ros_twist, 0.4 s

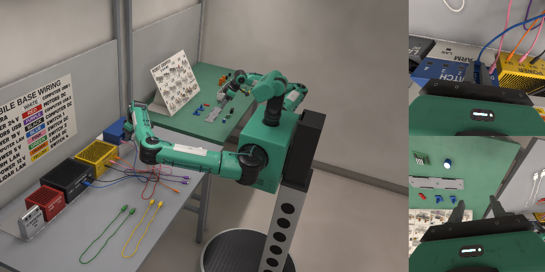R 436 -466 173, 39 13 -91, -32 95 0, 60. L 767 69 114, 32 0 -95, 0 100 0, 14. Base. Camera -151 1436 1178, 29 -80 -53, -92 -39 9

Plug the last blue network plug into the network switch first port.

right_twist: {linear: {x: -0.001, y: 0.000, z: 0.000}, angular: {x: 0.00, y: 0.00, z: 0.00}}
right_gripper: {position: 0.060}
left_twist: {linear: {x: -0.002, y: -0.001, z: 0.003}, angular: {x: 0.00, y: -0.01, z: 0.00}}
left_gripper: {position: 0.029}
cmd_vel: {linear: {x: -0.001, y: 0.000}, angular: {z: 0.002}}
